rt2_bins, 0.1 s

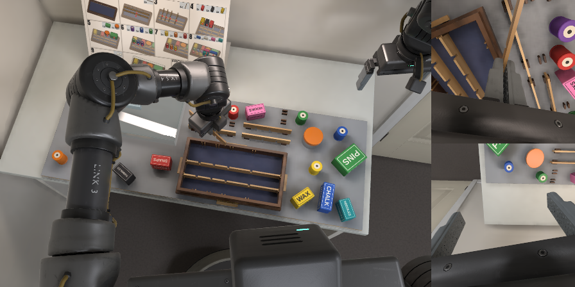R 513 -346 332, 0 0 -100, 0 100 0, 110. L 531 50 100, 0 0 -100, 67 -74 0, 3. Base. Camera 103 57 1113, 35 -2 -93, -8 -100 -1

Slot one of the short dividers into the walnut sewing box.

0 128 128 128 128 128 128 0 123 130 128 128 128 115 254 128 128 128
